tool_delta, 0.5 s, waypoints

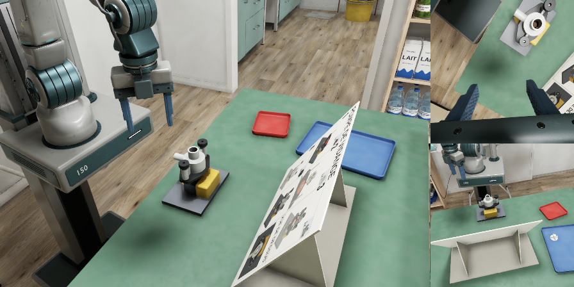R -152 379 608, -1 100 0, 98 1 21, 70. Camera 674, -3 59 81, 100 4 0

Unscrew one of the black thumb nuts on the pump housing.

R533537525499500522500
